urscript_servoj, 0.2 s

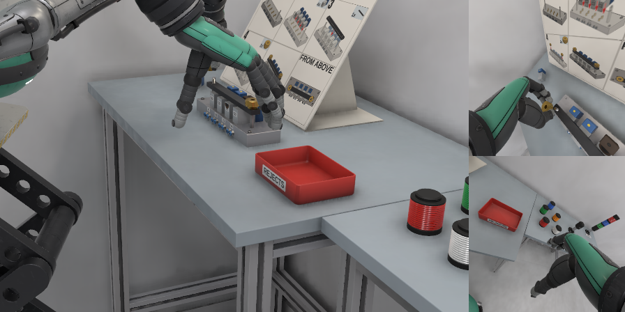R joints 86 73 -66 142 -115 80 -121, 410 -170 186, 0 0 -100, 99 17 0, 96, tips 15 -12 123, 21 106 124, 4 106 125, -13 107 122, -28 104 102. L joints 87 85 -82 125 59 -113 131, 384 425 111, 0 0 -100, 10 -99 0, 16, tips 15 -31 123, 23 -59 124, 5 -66 125, -10 -43 56, -22 -41 51. Torso joints 218. Camera 410 -1021 466, 1 93 -36, 100 -1 2
servoj([1.4991, 1.2786, -1.1491, 2.4806, -2.0003, 1.4012, -2.1145]) # right
rq_move(0) # right
set_thumb([0.015, -0.012, 0.123]) # right
set_index([0.021, 0.106, 0.124]) # right
set_middle([0.004, 0.106, 0.125]) # right
set_ring([-0.013, 0.107, 0.122]) # right
set_little([-0.028, 0.104, 0.102]) # right
servoj([1.5148, 1.4769, -1.4382, 2.1826, 1.0374, -1.9751, 2.2912]) # left
rq_move(212) # left
set_thumb([0.015, -0.031, 0.123]) # left
set_index([0.023, -0.059, 0.124]) # left
set_middle([0.005, -0.066, 0.125]) # left
set_ring([-0.010, -0.043, 0.056]) # left
set_little([-0.022, -0.041, 0.051]) # left
set_torso([0.218])

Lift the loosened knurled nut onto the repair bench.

servoj([1.5016, 1.5714, -1.4361, 2.2779, 0.9772, -1.8779, 2.1384]) # left
rq_move(250) # left
set_thumb([0.013, -0.049, 0.117]) # left
set_index([0.022, -0.055, 0.122]) # left
set_middle([0.006, -0.053, 0.119]) # left
set_ring([-0.011, -0.043, 0.056]) # left
